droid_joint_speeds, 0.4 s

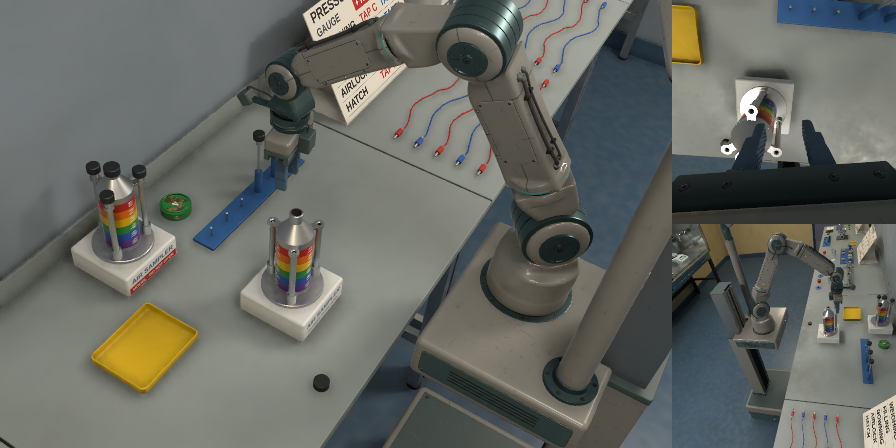R joints -35 25 -30 108 16 51 -13, 522 86 281, 0 0 -100, 17 -99 0, 40. Torso joints 613. Base. Camera -51 996 1249, 32 -63 -71, -85 -52 8

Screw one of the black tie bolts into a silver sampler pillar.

[0.42, 0.28, 0.12, -0.38, 0.06, 0.12, -0.65, 0.63, 0.001, 0.000, 0.000, 0.000]
